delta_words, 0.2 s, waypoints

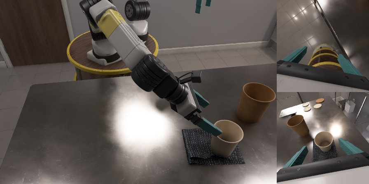R 220 501 469, 74 67 4, 6 0 -100, 110. L 320 381 1100, 0 100 0, -60 0 -80, 110. Camera 1577, 0 65 76, 100 1 0

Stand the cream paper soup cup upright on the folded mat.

R left 4 up 9 near 1 tipaway 0 L right 0 tipaway 0
